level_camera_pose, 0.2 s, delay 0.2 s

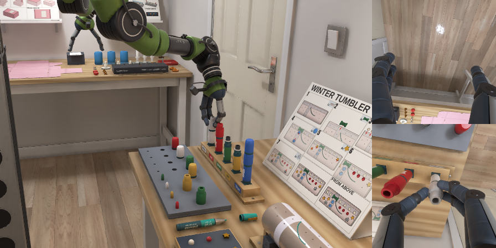R 97 417 1217, 0 100 0, -50 0 86, 15, tips 0 -16 144, 12 14 145, -12 18 146. L -472 281 1875, 0 100 0, -93 0 -36, 126, tips 0 75 145, 12 -74 147, -12 -74 147. Base. Camera 519, 1 33 94, 100 -2 0
R524604554500600500450500586015t500500500i500500500m500500500 L382570719500600500407500464126t500500500i500500500m500500500 B500500500

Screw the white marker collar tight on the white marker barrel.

R524604554500600500470500595000t500517493i500487495m500483494
